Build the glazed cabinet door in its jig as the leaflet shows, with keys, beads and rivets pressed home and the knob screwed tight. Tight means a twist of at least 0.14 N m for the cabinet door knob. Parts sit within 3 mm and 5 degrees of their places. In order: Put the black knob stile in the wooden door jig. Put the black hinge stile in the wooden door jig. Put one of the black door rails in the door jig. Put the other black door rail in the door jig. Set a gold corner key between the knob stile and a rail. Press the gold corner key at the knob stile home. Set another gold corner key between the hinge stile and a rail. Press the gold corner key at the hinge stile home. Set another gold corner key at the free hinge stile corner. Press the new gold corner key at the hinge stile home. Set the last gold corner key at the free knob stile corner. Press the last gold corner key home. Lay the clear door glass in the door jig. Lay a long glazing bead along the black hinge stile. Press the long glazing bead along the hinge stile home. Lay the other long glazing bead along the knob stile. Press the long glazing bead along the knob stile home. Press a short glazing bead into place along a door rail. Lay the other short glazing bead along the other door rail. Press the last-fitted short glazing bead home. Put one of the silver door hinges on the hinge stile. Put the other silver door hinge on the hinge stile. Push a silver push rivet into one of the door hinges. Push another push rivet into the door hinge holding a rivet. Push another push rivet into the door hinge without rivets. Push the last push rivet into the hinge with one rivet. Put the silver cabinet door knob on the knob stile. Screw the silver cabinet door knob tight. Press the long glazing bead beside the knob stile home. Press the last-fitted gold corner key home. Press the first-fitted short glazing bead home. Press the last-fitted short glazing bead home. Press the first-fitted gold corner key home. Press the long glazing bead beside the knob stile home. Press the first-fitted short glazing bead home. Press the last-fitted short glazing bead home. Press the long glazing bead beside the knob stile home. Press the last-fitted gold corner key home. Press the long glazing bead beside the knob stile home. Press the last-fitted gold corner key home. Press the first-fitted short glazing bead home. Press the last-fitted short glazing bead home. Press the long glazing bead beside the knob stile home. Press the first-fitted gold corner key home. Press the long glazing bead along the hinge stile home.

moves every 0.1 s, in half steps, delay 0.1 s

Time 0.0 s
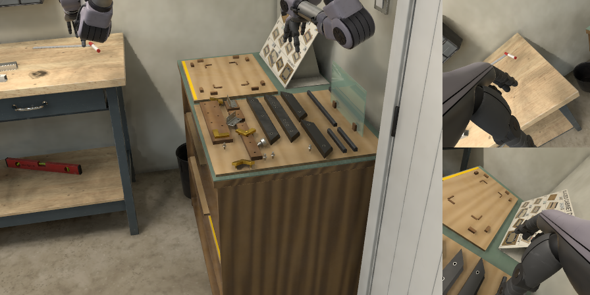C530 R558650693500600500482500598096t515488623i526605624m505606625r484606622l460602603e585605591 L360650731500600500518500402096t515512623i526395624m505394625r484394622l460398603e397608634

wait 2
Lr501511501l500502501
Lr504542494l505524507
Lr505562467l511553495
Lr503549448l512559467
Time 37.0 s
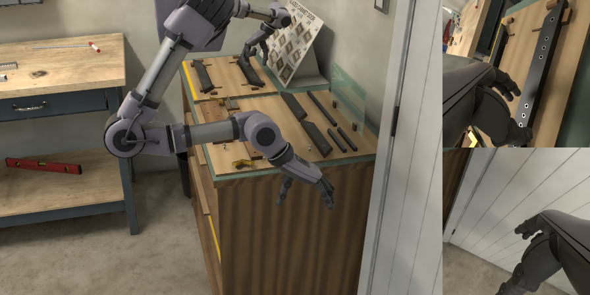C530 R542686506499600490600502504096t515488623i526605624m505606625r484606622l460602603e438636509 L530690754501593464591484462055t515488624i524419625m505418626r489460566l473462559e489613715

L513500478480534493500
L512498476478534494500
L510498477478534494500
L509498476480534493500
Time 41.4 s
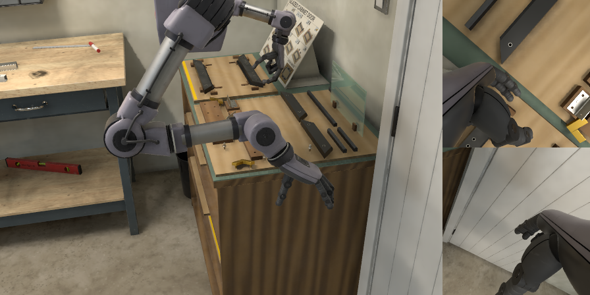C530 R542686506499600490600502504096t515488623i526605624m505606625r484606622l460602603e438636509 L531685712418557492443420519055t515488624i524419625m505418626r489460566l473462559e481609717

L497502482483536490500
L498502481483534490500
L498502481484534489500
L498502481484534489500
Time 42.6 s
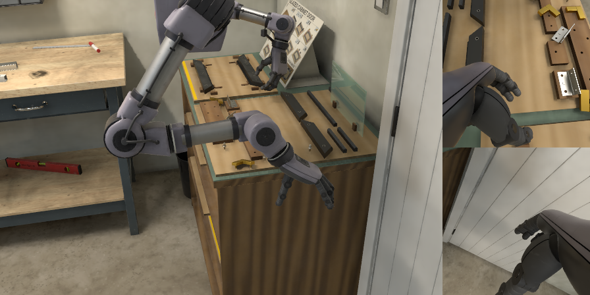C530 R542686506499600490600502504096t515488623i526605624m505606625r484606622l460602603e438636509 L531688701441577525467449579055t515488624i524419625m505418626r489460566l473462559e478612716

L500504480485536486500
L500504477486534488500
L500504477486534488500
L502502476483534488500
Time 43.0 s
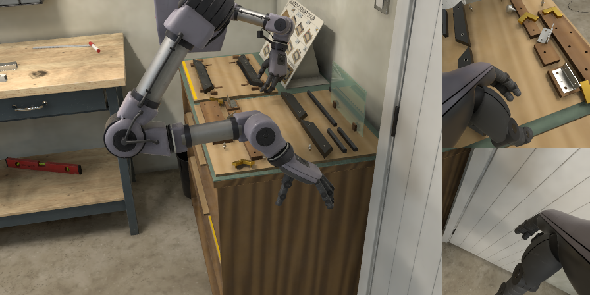C530 R542686506499600490600502504096t515488623i526605624m505606625r484606622l460602603e438636509 L532689697456585530484460590055t515488624i524419625m505418626r489460566l473462559e476612715

L500502477485534486500
L500502477485534486500
L501504474485534486500
L501504474485534486500
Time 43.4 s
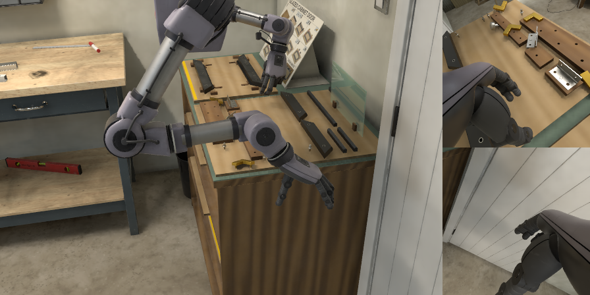C530 R542686506499600490600502504096t515488623i526605624m505606625r484606622l460602603e438636509 L532690692472592529504471596055t515488624i524419625m505418626r489460566l473462559e475613714

L501502474484534485500
L500502477484534485500
L500502477485534486500
L501504474485532486500
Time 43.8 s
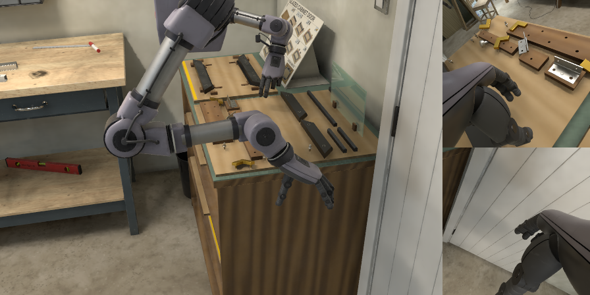C530 R542686506499600490600502504096t515488623i526605624m505606625r484606622l460602603e438636509 L533690687489597523526480595055t515488624i524419625m505418626r489460566l473462559e474614713

L502504476485532486500
L502502479486530488500
L503502480489526488500
L501502484491520492500
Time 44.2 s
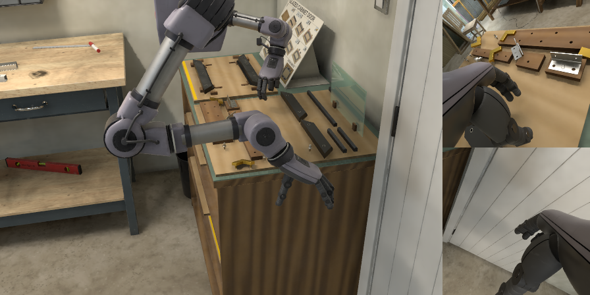C530 R542686506499600490600502504096t515488623i526605624m505606625r484606622l460602603e438636509 L534691682502599514544486589055t515488624i524419625m505418626r489460566l473462559e472617711

L501502492494512495500
L500500497
hold
hold
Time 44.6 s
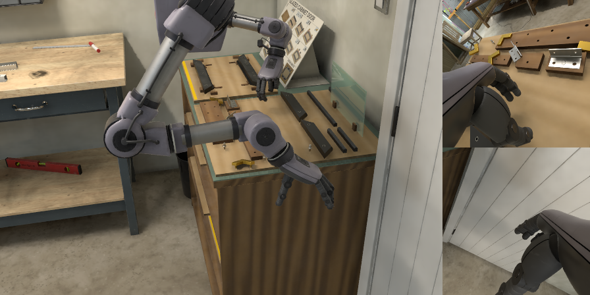C530 R542686506499600490600502504096t515488623i526605624m505606625r484606622l460602603e438636509 L534691680506599511550488585055t515488624i524419625m505418626r489460566l473462559e472618710

hold
B499500494
B497500485
B495501473
B493502462
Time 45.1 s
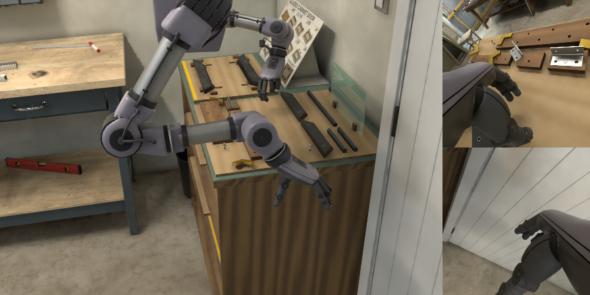C530 R539686504499600490600502502096t515488623i526605624m505606625r484606622l460602603e436636509 L536691678506599510553488584055t515488624i524419625m505418626r489460566l473462559e474618711

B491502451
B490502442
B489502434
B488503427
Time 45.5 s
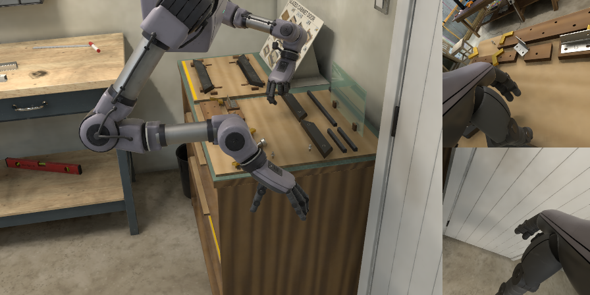C530 R523686497497600491599502487096t515488623i526605624m505606625r484606622l460602603e423636516 L545691670508599510564488576055t515488624i524419625m505418626r489460566l473462559e486618711

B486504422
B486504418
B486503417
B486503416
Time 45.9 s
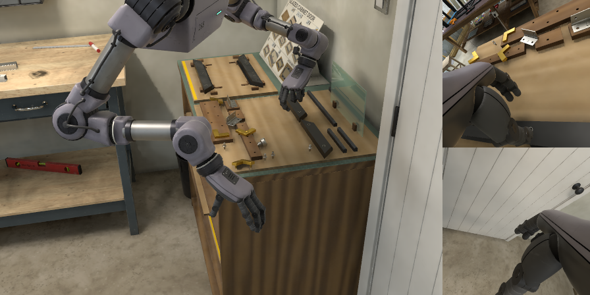C530 R497686491495600492594502465096t515488623i526605624m505606625r484606622l460602603e404636531 L557691655510599508580488559055t515488624i524419625m505418626r489460566l473462559e508618708

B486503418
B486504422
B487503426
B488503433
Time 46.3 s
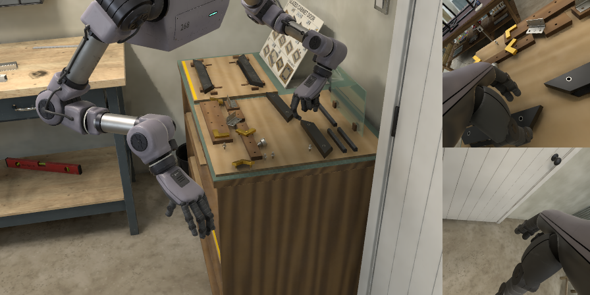C530 R469686491494600493583501445096t515488623i526605624m505606625r484606622l460602603e388636552 L565691636511599505591488539055t515488624i524419625m505418626r489460566l473462559e530618699

B490502441
B491502448
B493502459
B495501470
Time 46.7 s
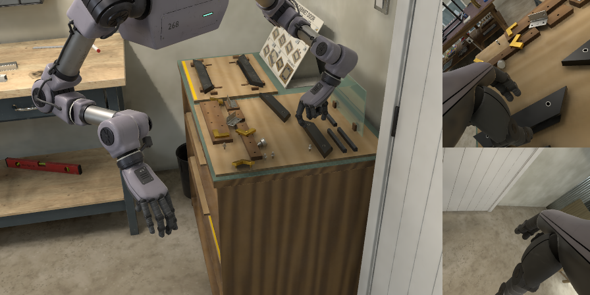C530 R449686495492600494573501432096t515488623i526605624m505606625r484606622l460602603e379636570 L568691622512599503596488524055t515488624i524419625m505418626r489460566l473462559e545618689

B497501481
hold
hold
hold
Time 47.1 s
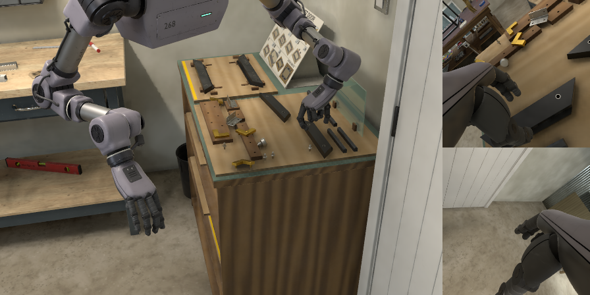C530 R444686496492600494570502428096t515488623i526605624m505606625r484606622l460602603e377636576 L569691618512599503597488519055t515488624i524419625m505418626r489460566l473462559e550618685

hold
hold
L500502498
L503508492500502500500
L505516484500504500500
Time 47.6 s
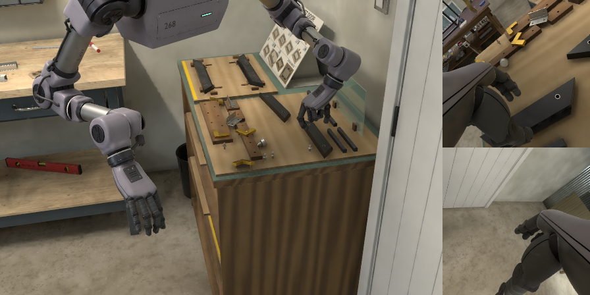C530 R444686496492600494570502428096t515488623i526605624m505606625r484606622l460602603e377636576 L569692618512599503597488519055t515488624i524419625m505418626r489460566l473462559e550618685

L503520486
L501518492500502500500
L500510500
hold
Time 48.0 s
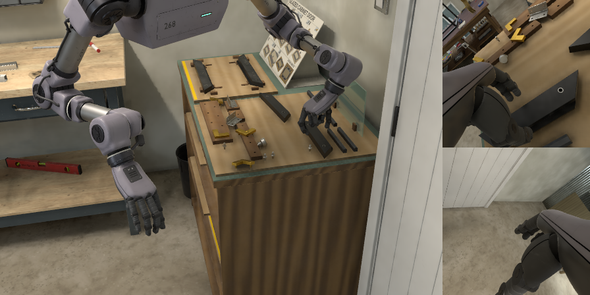C530 R444686496492600494570502428096t515488623i526605624m505606625r484606622l460602603e377636576 L570695616512599502598488518055t515488624i524419625m505418626r489460566l473462559e545627680

hold
hold
L500516500
L502530500t500498500i500502500m500502500
L502532498t500495500i500505500m500505500
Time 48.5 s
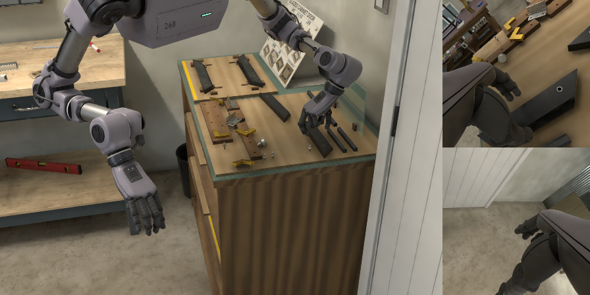C530 R444686496492600494570502428096t515488623i526605624m505606625r484606622l460602603e377636576 L570696616512599502598488517055t515488624i524419625m505418626r489460566l473462559e544629679

L502524500t500495500m500505500
L502512500t500495500i500505500m500505500
Lt500496500i500505500m500505500
L500500500t500496500i500505500m500505500
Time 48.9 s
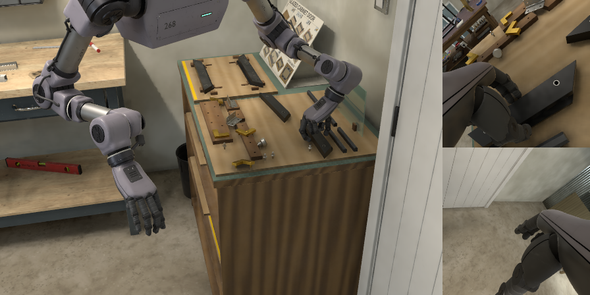C530 R444686496492600494570502428096t515488623i526605624m505606625r484606622l460602603e377636576 L570702616512599502598488517045t515483624i523424625m505424626r489460566l473462559e540633676

Lt500496500i499505500m500506500
Lt500496500i499505500m500506500
Lt500496500i499505500m500506500
Lt500494499i500504499m500504498
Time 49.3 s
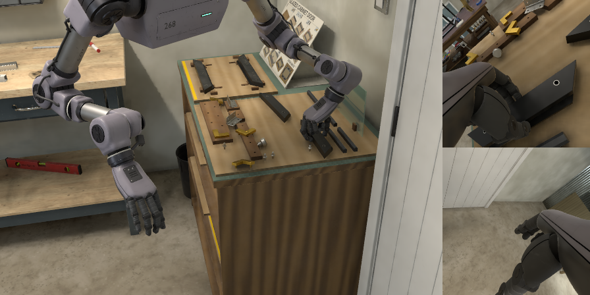C530 R444686496492600494570502428096t515488623i526605624m505606625r484606622l460602603e377636576 L570702616512599502598488517034t515480624i522430626m505431626r489460566l473462559e540633676

Lt502477494i499510497m500510495r500500498l500500498
Lt504462486i499517494m500517492r500500497
Lt504459484i498520494m500519492r500500497l500500497
L502500498t504459483i498521493m500520491r500500497
Lr500500497l500500498
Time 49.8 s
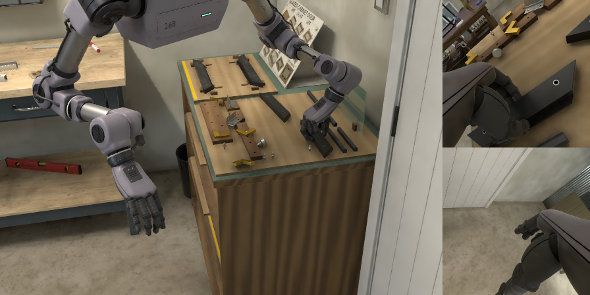C530 R444686496492600494570502428096t515488623i526605624m505606625r484606622l460602603e377636576 L570702616512599502598488517030t515477624i522432625m505432625r489460563l473462557e540633676

Lr500500497l500500498
Lr500499497l500500498
hold
Lt505460483r500499498l500499498
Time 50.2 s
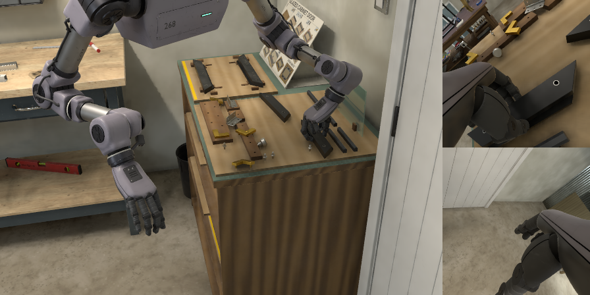C530 R444686496492600494570502428096t515488623i526605624m505606625r484606622l460602603e377636576 L570702616512599502598488517030t514477624i522432625m505432625r489460559l473462554e540633676

L500486500
L500462500
L502440500t506460483r500499499l500499499
L502428500
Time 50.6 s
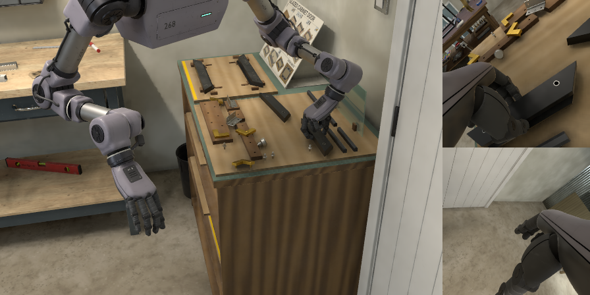C530 R444686496492600494570502428096t515488623i526605624m505606625r484606622l460602603e377636576 L570699616512599502598488517030t514477624i522432625m505432625r488459557l473461552e542631678

L500434500
L500450500
L500470500
L500488500
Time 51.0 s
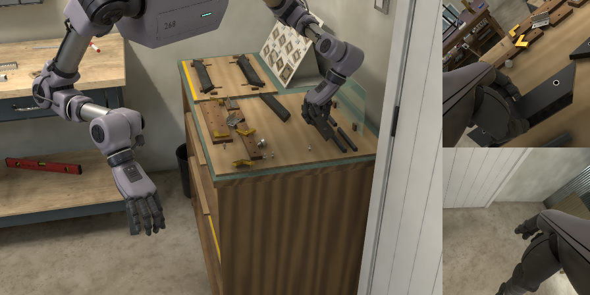C530 R444686496492600494570502428096t515488623i526605624m505606625r484606622l460602603e377636576 L570686616512599502598487517030t515477624i522432625m505432625r488458556l472461551e554615685

hold
hold
hold
B500500505
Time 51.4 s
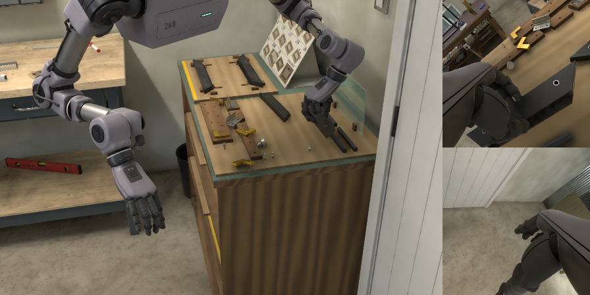C530 R444686496492600494570502428096t515488623i526605624m505606625r484606622l460602603e377636576 L570684616512599502598488517030t515477624i522432625m505432625r488458556l472461551e556612685

B499498519
B498497538
B497496553
B496495557
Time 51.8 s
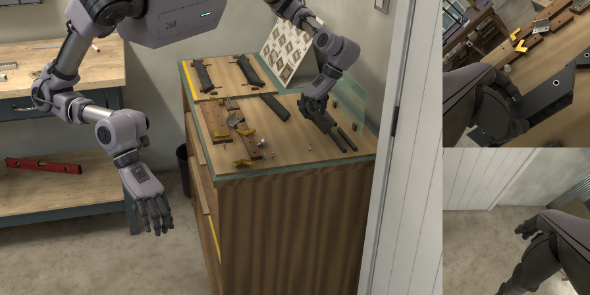C530 R450686495492600494575502434096t515488623i526605624m505606625r484606622l460602603e377636572 L568684623512599503596488524030t515477624i522432625m505432625r488458556l472461551e551612690

B496495552
B498497538
B499499519
B499499514
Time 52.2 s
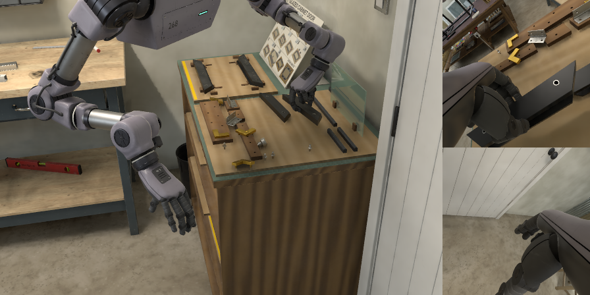C530 R461686495493599493582502443096t515488623i526605624m505606625r484606622l460602603e380637560 L561684636511599504592488536030t515477624i522432625m505432625r488458556l472461551e534612702

B498498525
B497497543
B496496556
B496496557
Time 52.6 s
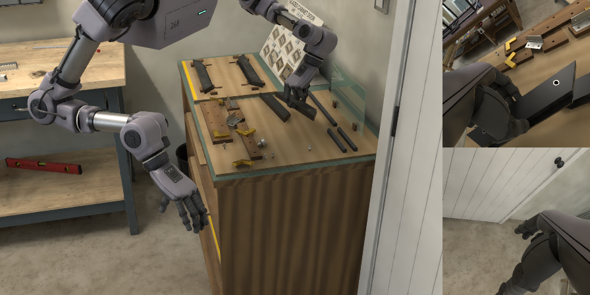C530 R470686495494600492587502451096t515488623i526605624m505606625r484606622l460602603e382636554 L556684646511599505589488545030t515477624i522432625m505432625r488458556l472461551e525612707

B496497549
B497498531
B499499515
B499499516
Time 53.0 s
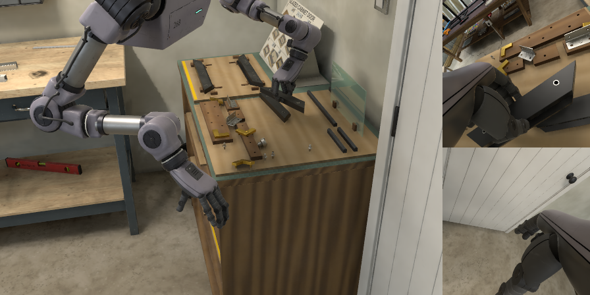C530 R480686497495600492593502462096t515488623i526605624m505606625r484606622l460602603e386637544 L548684657510599507583488555030t515477624i522432625m505432625r488458556l472461551e507612715

B497499532
B496498550
B495497559
B495497556
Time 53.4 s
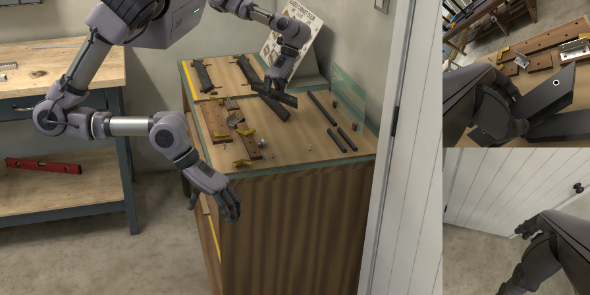C530 R488686500496600491596502472096t515488623i526605624m505606625r484606622l460602603e390636538 L540684666509599508577488563030t515477624i522432625m505432625r488458556l472461551e496612719

B496498543
B498499523
B499499514
Li498522492m500520492r500499499l500499499 B498499522
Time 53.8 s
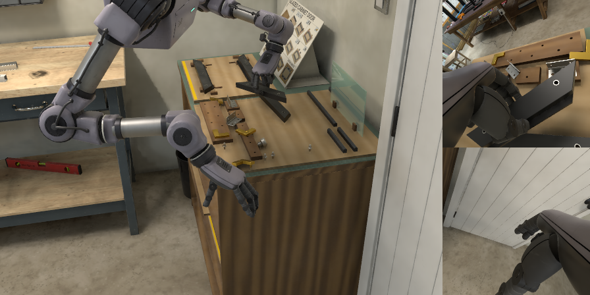C530 R497686504496600491598502482096t515488623i526605624m505606625r484606622l460602603e396637530 L530684674509599509569488571030t515477624i522432625m505432625r488458556l472461551e479612723

B496499540
B495498553
B494498558
B495498551
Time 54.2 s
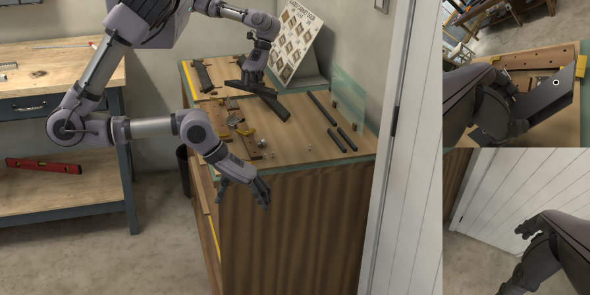C530 R506686510498600490600502494096t515488623i526605624m505606625r484606622l460602603e401636525 L519684683507599510561488579030t515477624i522432625m505432625r488457555l472460551e465612725

B497499535
B499500518
B498500515
B497500529
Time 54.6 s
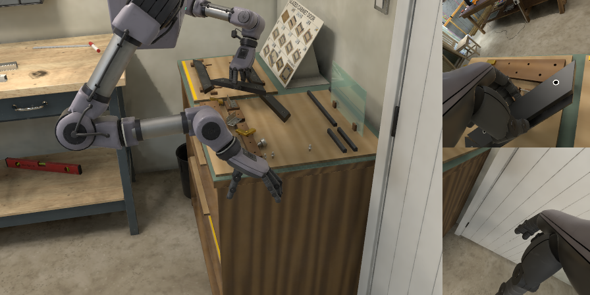C530 R512686515499600490600502503096t515488623i526605624m505606625r484606622l460602603e408636519 L510684688507599510553488584030t515477624i522432625m505432625r488457555l472460551e449612725

B495499547
B494499557
B494499555
B496500545
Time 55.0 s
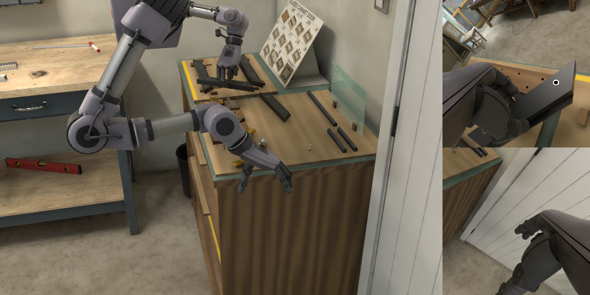C530 R520686523500600490599502516096t515488623i526605624m505606625r484606622l460602603e415636515 L495684695505599511542488590030t515477624i522432625m505432625r488457555l472460551e433612724

B498500526
hold
hold
hold
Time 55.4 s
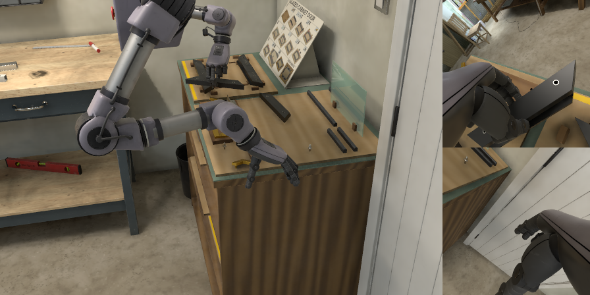C530 R524686528501600490597502522096t515488623i526605624m505606625r484606622l460602603e421636512 L487684698505599511536488593030t515477624i522432625m505432625r488457555l472460551e420612722

hold
hold
L512496516501486502500
L525494532503472501500
L534492546504462503500
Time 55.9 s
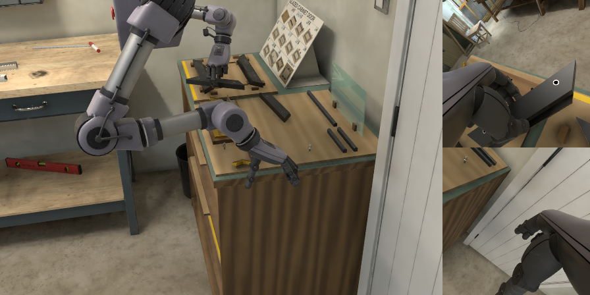C530 R524686528501600490597502522096t515488623i526605624m505606625r484606622l460602603e420636512 L488684698504599512534488593030t515476624i522432625m505432625r488457555l472460551e421611723

L536494545504460503500
L535494543504460503500
L534494546504460503500
L532492547504460503500
